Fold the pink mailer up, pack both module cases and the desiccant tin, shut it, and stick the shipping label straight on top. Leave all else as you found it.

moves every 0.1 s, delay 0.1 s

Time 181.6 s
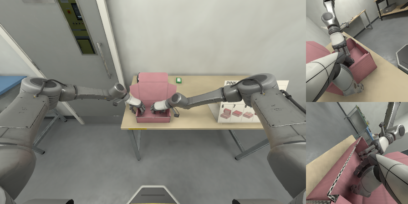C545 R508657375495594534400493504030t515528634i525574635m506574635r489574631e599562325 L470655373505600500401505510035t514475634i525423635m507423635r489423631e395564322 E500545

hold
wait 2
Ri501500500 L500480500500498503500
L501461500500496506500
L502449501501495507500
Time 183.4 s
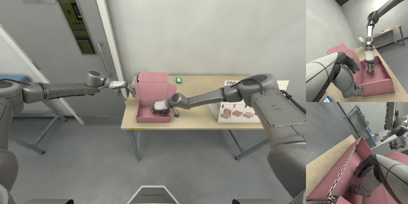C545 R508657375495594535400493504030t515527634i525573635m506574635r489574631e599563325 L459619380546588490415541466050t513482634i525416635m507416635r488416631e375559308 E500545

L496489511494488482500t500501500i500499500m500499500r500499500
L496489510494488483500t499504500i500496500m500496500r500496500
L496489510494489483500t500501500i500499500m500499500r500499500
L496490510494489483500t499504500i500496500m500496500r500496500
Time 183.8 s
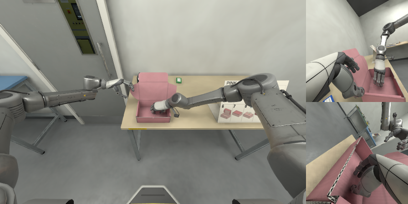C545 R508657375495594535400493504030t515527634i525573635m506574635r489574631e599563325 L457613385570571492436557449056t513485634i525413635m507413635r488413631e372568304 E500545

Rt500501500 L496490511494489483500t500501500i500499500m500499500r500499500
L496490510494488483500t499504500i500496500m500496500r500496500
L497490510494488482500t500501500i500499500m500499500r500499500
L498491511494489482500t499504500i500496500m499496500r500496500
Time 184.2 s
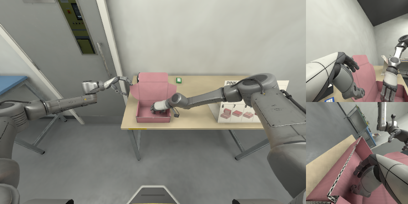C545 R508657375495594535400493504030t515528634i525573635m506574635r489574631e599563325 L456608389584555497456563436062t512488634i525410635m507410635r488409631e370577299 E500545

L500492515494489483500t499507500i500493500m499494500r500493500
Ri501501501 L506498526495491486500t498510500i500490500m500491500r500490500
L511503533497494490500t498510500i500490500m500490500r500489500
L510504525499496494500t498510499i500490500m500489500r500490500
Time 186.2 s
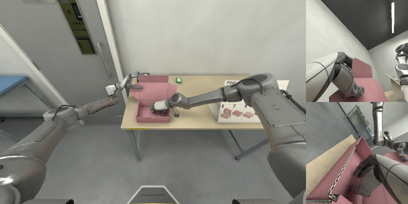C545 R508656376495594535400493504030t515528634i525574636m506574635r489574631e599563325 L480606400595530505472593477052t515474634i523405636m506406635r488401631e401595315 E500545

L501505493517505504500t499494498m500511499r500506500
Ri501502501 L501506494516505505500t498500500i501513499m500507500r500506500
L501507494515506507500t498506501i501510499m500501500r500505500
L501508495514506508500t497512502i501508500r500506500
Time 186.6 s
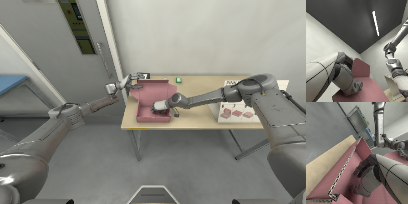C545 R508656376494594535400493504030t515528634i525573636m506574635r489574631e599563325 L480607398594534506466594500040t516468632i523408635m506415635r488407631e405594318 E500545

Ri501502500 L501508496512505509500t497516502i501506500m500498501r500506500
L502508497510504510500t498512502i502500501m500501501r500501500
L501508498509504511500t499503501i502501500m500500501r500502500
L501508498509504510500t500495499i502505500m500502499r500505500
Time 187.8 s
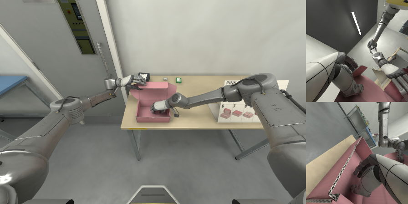C545 R508656376495594535400493504030t515528634i525574635m506574635r489574631e599562325 L480611396588547507452586520048t514480634i525415635m507417635r488416631e406589321 E500545

L499497494494498491500t498512500i500502500m500497500r500497500
L499497494493497491500i500503500m500498500
L497496496491496492500t499506500i500499500m500494500r500495500
Ri501500501 L495496498488495493500t500498500m500497500r500497500
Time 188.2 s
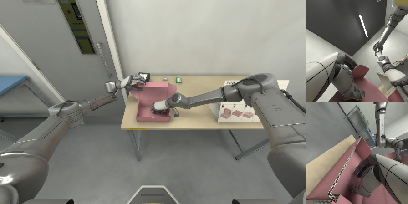C545 R508656375495594535400493504030t515528634i525574635m506574635r489574631e599562325 L480608394593536506464593508063t512492634i525412636m507412635r488412631e403593317 E500545

Rt500498501 L493494501486495494500t500499500i500496500m500494500r500495500
L490493502485495495500m500497500
L482485502486495496500t499503500i500494500m500494500r500494500
Ri501501500 L474477502487496496500t499506500i500491500m500493500r500493500
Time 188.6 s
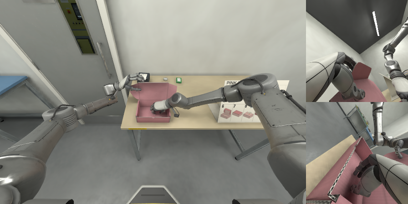C545 R508656375495594535400493504030t515528634i525573636m506574635r489574631e599562324 L476605395595531506469595489067t512491634i525408636m507408635r488407631e397594313 E500545

L468470501488496497500t499508500i500490500m500491500r500491500
L467470502490497499500t499506500i500494500
Rt500498500 L477481505494499506500i500499500e484475501
L490493509498501513500t500498500i500501500m500502500r500502500
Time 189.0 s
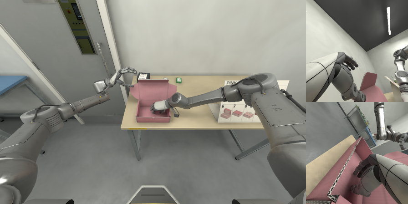C545 R509656376495594535400493504030t515527634i525573635m506574635r489574631e599562325 L464595397594533505469592475084t511499634i525399636m507399635r488398631e386587310 E500545

L499501512500502518500t500498500i499500500m500501500r500503500
Rt500499500 L500502512500503519500t500490501i499504501m500503500
Ri501502500 L499502511500503519500t500499500i500501500m500501500
L499502511500502520500t500499500i500503500m500503500r500502500
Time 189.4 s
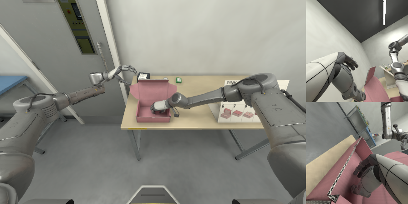C545 R508656375495594535400493504030t515527634i525573635m506574635r489574631e599562324 L463596401583555501447581476075t511493635i524401636m507402635r488401631e388576315 E500545

L499502511500502520500t500500499m500504500r500504500
L499502511500503519500i500503500m500503500
Rt500499500 L500504511500503519500t500499500i500503500
Rt500505499i500499500m500498499 L501505511500502520500t500495500i500502500m500502500r500502500
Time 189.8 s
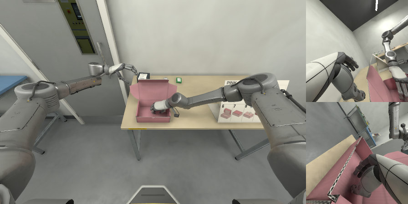C545 R508656375495594535400493504030t515527634i525574635m506574635r489574631e599562325 L462599407563578498424561479072t512493634i525405636m507405635r488405631e394566321 E500545

R501506498t501509498i499496499m500497499 L503507510499503519500t500498500i500499500r500501500
Rt501513497i499494499m500496499 L504511508497503518500i500502500m500502500r500502500
Rt501513497i499493499 L511524503493503514500t500494500i500503500m500502500r500501500
Rt500506499 L517536497490501509500t501484499i500508500m500504499
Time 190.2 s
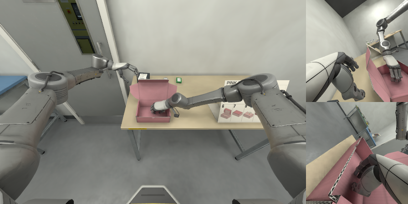C545 R508656375494594535400492504016t517539631i524572634m506570634r489574631e599563324 L462605410546588492412544479066t512489634i524406636m507407635r488407631e406562328 E500545

Rt498489503i501502501m500503501 L522544488492501505500t500502500i500500499m499500500
Ri502503501 L521542482496500502500t499507500i500499499m500499500
L514526485
Rt498491502i502502501m500501500 L505509492
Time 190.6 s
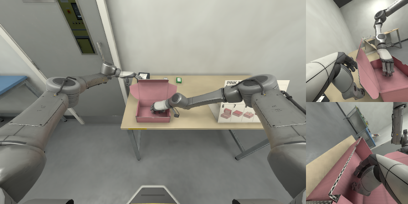C545 R508656375494594535400492504023t516534633i524573635m506573635r489574631e600563324 L470621404542589485411538477066t512490634i525408635m506408635r488407631e409569327 E500545

Rt498490502 L500500497500500500500
Rt498489502i501503502 Lt500501500
hold
Rt498489501
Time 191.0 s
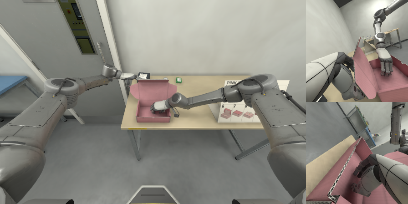C545 R508656375494594535400492504028t515529634i525572636m506573635r489574631e599563324 L470621404542589484411538477067t512491634i525408635m507408635r488407631e408569327 E500545

hold
Ri502504500
Rt499494501 L501500498
hold
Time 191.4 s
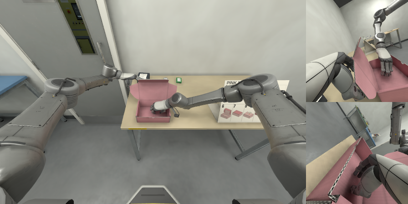C545 R508656375494594535400493504031t515526634i525573635m506573635r489574631e599563324 L470621404542589484411538477067t512491634i525408635m507408635r488407631e408569327 E500545

hold
hold
Rt499495501 L500501487504496500500t500503500i500497500m500497500r500497500
L501501475509493500500m500496500e446494476
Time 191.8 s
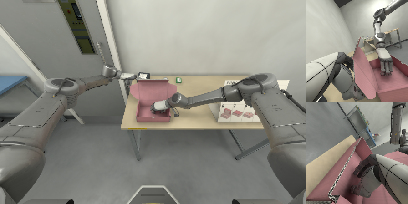C545 R508656375495594535400493504031t515527634i525574635m506573635r489574631e599562324 L470622403542590486411538476068t512491634i525407635m507407635r488406631e404568326 E500545

Ri501503501 L499498467512490500500t500503500e438496468
L500497463514489500500
L501497464512488499500t500502500
Rt499496501 L503497474502487496500
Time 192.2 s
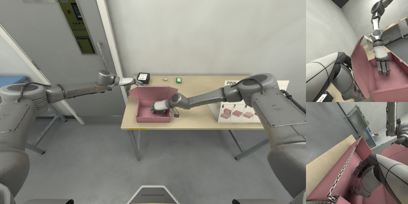C545 R508656375495594535400493504031t515526634i525573635m506573635r489574631e599563325 L470621389542590510416543468074t511495634i525405635m507404635r488404631e381566312 E500545

L504499487491487494500
Ri500504501 L505500494486487493500
L506500496485487492500t500497500i500501500m500502500r500502500
Rt499496501 L506499497485487492500t500494500i500504500
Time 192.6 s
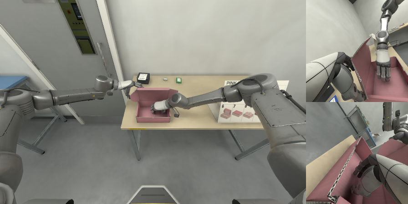C545 R508656375495594535400493504031t515527634i525574635m506573635r489574631e599562325 L472621387550587502428543445074t511495634i524405635m507405635r488405631e376567308 E500545

L506498499486488492500t501487500i500508500m500504500r500503500
L507497500486488491500t501478499i500513500m500506500r500506500
Rt499497501 L508497501486487491500t501477498i500513500m500506499
L508497502485487492500t501479497i500514499m500508499r500504500
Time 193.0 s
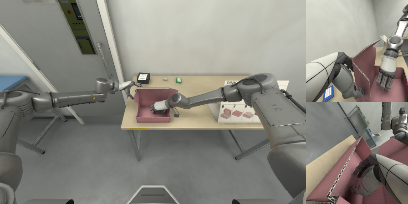C545 R509656375495594535400493504030t515527635i525574635m506573635r489574631e599562325 L474620387560580495444537426047t514477633i524417635m507412635r488411631e376568308 E500545

L508497504485488492500t501482496i500514498m500510499r500505500
Ri500503501 L508497505486489492500t500488498m500509500r500508500
L508498505487489493500t500489498i500510499m500507500r500510500
Rt499497500 L508497505488490493500t499492498i500506499m500503500r500508500
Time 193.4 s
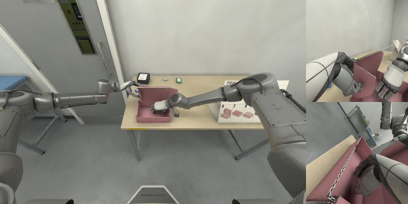C545 R508656375495594535400494504030t515527635i525574636m506573635r489574631e599562325 L476620389568573490458528414030t515470632i524426634m506422634r488419632e377568309 E500545

L508497505490491493500t499490497i500505499
L508498505492493493500t499490497m500501500
L508498505493495493500t499486496i499509498m500506499r500502500
L507499506495498493500t499488497r500505500
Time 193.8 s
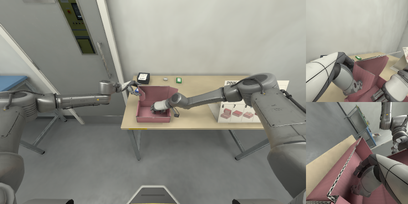C545 R508656375495594535400493504031t515526634i524573636m506573635r489574631e599562325 L479619391575565489469520407020t516464631i524430633m506425634r489424631e378570309 E500545

Rt500499500 L506499506495500493500t498489498i500508499m500506500r500507500
L505499505493500495500t498490498i500506500m500504500r500506500
L504499504489498497500t498490497i500506499m500504499r500505500
Ri501504500 L504500502485496499500t497490497i500506499m500504500r500505500
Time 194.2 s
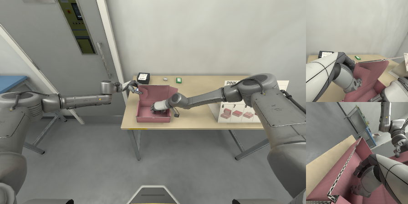C545 R509657375495594535400493504031t515526634i524573636m506573635r489574631e599563325 L480619393580557482473509404008t517458631i524437633m506432633r489432632e381570312 E500545

Rt500499500 L504500502482495500500t497490497i500506499m500504500
Rt500500501 L503500502480495501500t497490497r500503500
L503501502482495502500t497489496i499507498m500503499r500503500
L503500500489497502500t497488496i499507498m500503500r500503500
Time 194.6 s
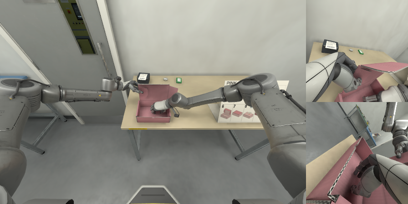C545 R509657375495594535400494504031t515527635i525575635m506573635r489574631e599562325 L480619394582552474480485403004t518457631i524438634m506436633r489437632e385558317 E500545

Rt500500499i501502501 Lt496488496i499508498
L503500499t496488496r500504498
Lt496487495i499508498m500503499r500505498
Rt500501500i501502501 Lt496486495r500504499
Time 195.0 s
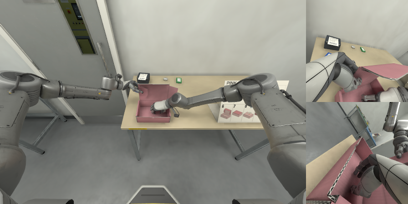C545 R508657375495594535400493504032t515526634i525574635m506573635r489574631e599563324 L480619394581552474480483403004t517458632i525439634m507437634r488438631e386555317 E500545

Lt496486495m500503499r500502499
Rt500502501 Lt495485495r500503499
Lt495485495i499508498m500503499
Lt495485494
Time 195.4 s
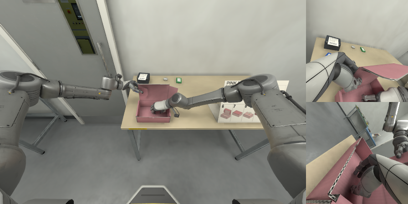C545 R509656375495594535400493504031t515527635i525575636m506573635r489574631e599563325 L480619394581552474480483403003t517458632i525439635m507438634r488438631e386555317 E500545

Rt500502500i501501501 Lt494485494i499509497m499504499
L504501499502501500500t494487495i499508497
L504500497508503500500t493489496i499506498m500503499r500502499
Ri501501500 L504499496513505500500t495492497i499504499m500502499
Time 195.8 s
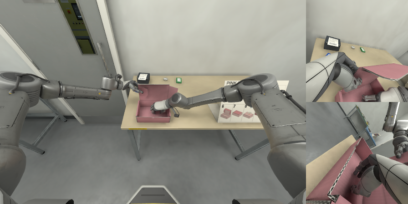C545 R508656375495594535400493504031t515527635i525574636m506573635r489574631e599563325 L480619393581554476478490403003t517459633i525440635m506439634r488439631e385557316 E500545

L503499495516506499500t499498500i500501500m501500500r500499500
Rt501503499 L503499496517506499500t500499500i500500499m500499500r500498501
L503499496517506499500t500500499i500499500m500498501r500498501
L502498496515506500500t500498499i500501500m500499500
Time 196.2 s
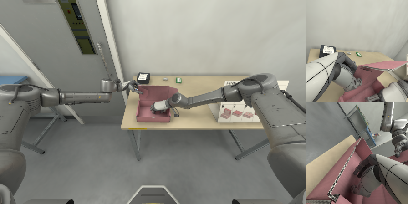C545 R509656375495594535400493504031t515527634i525575636m506573635r489574631e599563325 L480619392580558481471510405007t517461633i525438635m506438634r488438631e381567312 E500545

Ri501500500 L499498497511507501500t500498499i500501500m500499500
L497498498506507502500t500500499i500499500m500497500r500497500
L496498499501507504500t499504500i500494499m500493501r500492500
Ri500499500 L494498500498508506500t500502500i499498499m500497501r500496500
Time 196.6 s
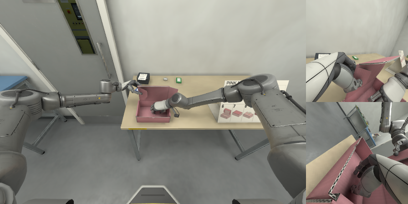C545 R508657375494594535400493504031t515527634i525575635m506573635r489574631e599563324 L479619391576562480462518409015t516464633i526433636m507434634r488434631e381568312 E500545

Rt501503500 L490498504496509508500t499504500i499496498m500496500r500494500
Ri500498500 L485497506495509508500t499504500i499498499m500497500
L478495506495507506500t499508500i500494499m500493500r500493500
L473494505497504504500t498510501i500492501m500491501r500492500
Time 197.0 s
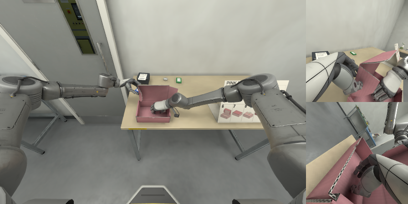C545 R508657375495594535400493504031t515527634i525575635m506573635r489574631e599563324 L470618393566567467450507414030t515472633i525426634m507427635r488426631e385557317 E500545

Ri500497500 L469494503t498510501i500491501m500489501r500490500
L471494498501501502500t500503500i500498501m500497500r500497500
L478496488506505504500t500503500i500498500m500497500r500497500
R501500497t501504500i500497500 L487499479511509507500t500503500i500497500m500497500r500497500
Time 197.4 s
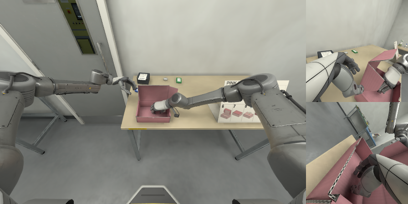C545 R508656375495594535400493504031t515527634i525574636m506573635r489574631e599563324 L461616392563570467447508416041t514478634i525421635m507421635r488420632e381553314 E500545

R505483491 L491500475514511509500
R509463486 L491500474514511509500t500499500i500501500m500501500r500501500
R514449484500500501500t500498500i500501500 L491499472515512509500
R519449486499500502500t499496500i500503500m500501500r500501500 L491499471515512508500
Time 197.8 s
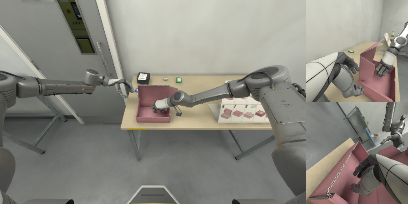C545 R512645370494594535400493504026t515530634i525572636m506573635r489574631e604550322 L456617381549583474433517428044t514479634i525419635m507419635r488419632e374549307 E500545

R529455492497500503500t499495500i500504500m500503500r500503500 L491500472514511508500
R537461497495500504500t500498500i500502500m500501500r500501500e538491474 L493501474513511509500t500498500i500502500m500502500r500503500
R542465501494501505500t499496500i500504500m500504500r500503500e539500471 L497503477514512509500t500496500
R545466502494501505500t500498500i500502500m500502500r500501500e535501471 L503504480514512509500t500501500i500499500m500501500r500501500
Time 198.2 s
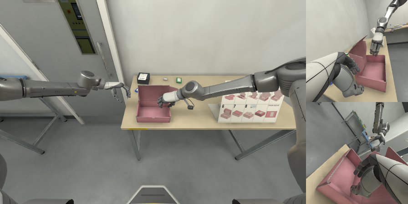C545 R527627369489595529401487505036t514525634i525577636m506577635r489577631e618543312 L452618371533594488419522446039t514477634i525422635m507422635r488422631e368545301 E500545

R545466502494501506500t499495500i500504500m500505500r500505500e533499470 L510506483514511508500t500499500i500501500m500501500
R544466502494501506500t500499500i500501500m500501500r500502500 L518507487514511508500t501490498i500505499m500503499r500502500
R544467502494501506500t499496500i500504500m500504500r500504500 L525509490514511508500t500498500i500501500m500502500
R538468508493500506500t500498500i500501500m500501500r500501500 L530510493514512509500t500499500i500501500
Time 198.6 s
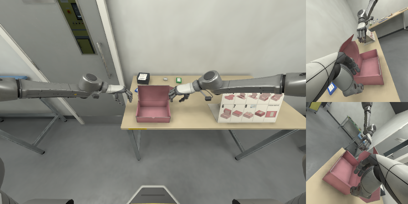C545 R542615370482596523402480507041t514522634i525580636m506580635r489581631e631541300 L458622368523597501410521461032t515472633i525424635m507424635r488423631e369544302 E500545

R518473526492501508500t499495500i500504500m500504500r500504500 L532511495514512509500t500491498i500506499m500503499
R499479544490501509500t500499500i500501500m500501500r500501500 L532511495514511509500t500500501i500501500m500502500r500502500
R488483553490501510500t499496500i500504500m500504500r500504500 L531511495514511508500t499502501m500500501
R486483554490501510500t500499500i500502500m500501500r500501500 L531513495514511508500t500495499i500503500m500502500
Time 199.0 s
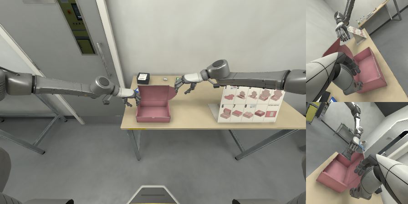C545 R545606384470595511405469511048t513518634i525583636m507583635r489584631e624545307 L470626367512598518403515480030t515472634i525425635m507425635r488425631e377542310 E500545

R486484552490502510500t499496500i500505500m500504500r500504500 L533518495514511508500t501483495i499510498m500506498
R485490546491502509500t499494500i500507500m500507500r500507500 L535524498513510508500t500502501i500500501m500501500
R481512529494502506500t499492500i500508500m500508500r500508500 L531535505509506505500t498509502
R476534511497501503500i500505500 L527544510504503502500
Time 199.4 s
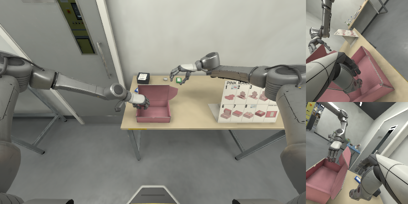C545 R538604402459591499410460516063t512512634i525591636m507591635r489591631e607553320 L484637367505594534400508495025t515469634i525428635m507427635r488425631e391542320 E500545

R475547495499501501500 L522550512
R478542488 L518547511501500500500t500501500
R488524489 L510537506
R495507494 L504524501
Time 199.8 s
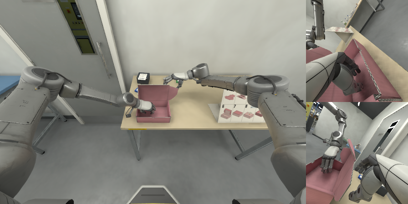C545 R530620399458591498410459518067t512509634i525593636m507593635r489593631e604563321 L491656371505594534400507496030t515472634i525426636m507427635r488425631e400560324 E500545

L499511499
R499500499
hold
Li501499500
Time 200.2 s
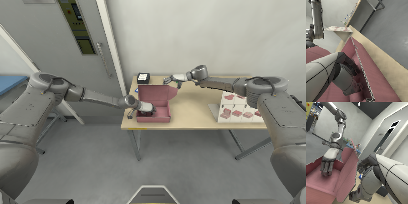C545 R530620400458591498411459518067t512509634i525593636m507593635r489593631e603563322 L492656373505593536400507496030t515473634i524427635m507427635r488426631e400562325 E500545

hold
Rt500499500i500501500m500501500r500501500
R500501489504504501500t500497500i500503500m500503500r500503500
R499503474509509501500 Li501499501
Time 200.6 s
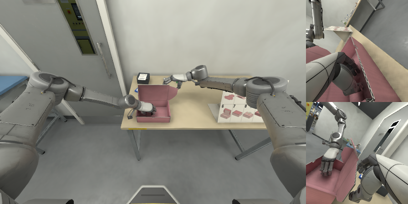C545 R530620399458591501411458518070t512508634i525594636m507594635r489594631e606563321 L492656373505593535400507496030t515472634i525427635m507427635r488426631e400561325 E500545

R500503463512513502500r500502500 Lt500500501
R500502462512514503500
R499502472504514504500
R497501485494513507500
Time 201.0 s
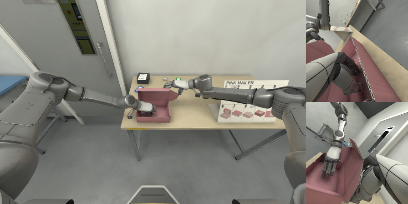C545 R529622387457588520418452532074t511505634i525596636m507595635r489596631e623566307 L491656373505593536400507496029t515473635i525427635m507427635r488426631e399562326 E500545

R494500493487512508500t500500499 Li501498500
R494500496486511509500t500502500m500499500r500499500
R494499498486511509500t500510500i500495500m500497500r500498500 Li500498501
R494499499486512510500t501520500i499490500m500494500r500496500
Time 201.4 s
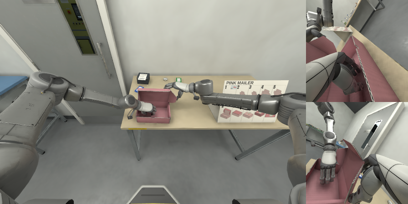C545 R528622385450586512429451550072t511506634i525595636m507594635r489595631e626569304 L492656373505593535400507496029t515471634i526426635m507427635r488426631e400561326 E500545

R493497500486512510500t501525498i499487499m500493499r500495500
R493497500486511510500t501520498r500496500
R492497502485511510500t501520496i500487498m500490499r500494500 Li500497501
R492497503485511509500t500512498i500490499m500491500r500492500
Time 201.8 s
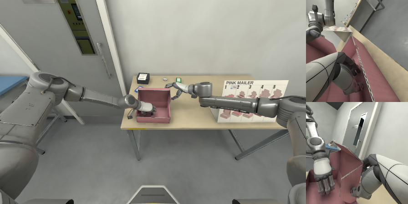C545 R526621385440580504445455570043t514525633i524583635m507585634r489589631e626571304 L492656373505593535400507496029t515472635i525427635m507427635r488426631e400562326 E500545

R491496504486511509500t499508499m500492500r500490500
R491496505487510509500t499505499i501494500m500495500r500490500
R492496505488509509500t499509498i501495500m500496500r500493500
R492497505490508508500t499507499i500498500m500498500 Li500496501
